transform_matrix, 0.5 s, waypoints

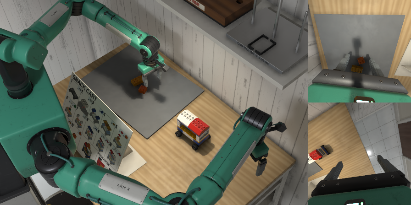R 654 -412 321, 0 0 -100, 0 -100 0, 110. L 581 221 130, 0 0 -100, -99 -17 0, 63. Base. Camera 116 -1002 1580, 22 59 -78, 90 -42 -6
right matrix: 1.000 0.000 -0.002 0.654 0.000 -1.000 0.000 -0.412 -0.002 0.000 -1.000 0.321; gripper: 0.110
left matrix: 0.165 -0.986 0.001 0.581 -0.986 -0.165 0.003 0.221 -0.002 -0.002 -1.000 0.130; gripper: 0.063
base: 0.000 0.000 0.000

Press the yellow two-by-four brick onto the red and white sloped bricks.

right matrix: 1.000 0.000 -0.003 0.654 0.000 -1.000 0.000 -0.412 -0.003 0.000 -1.000 0.321
left matrix: 0.105 -0.995 -0.006 0.557 -0.994 -0.105 0.007 0.344 -0.007 0.005 -1.000 0.084
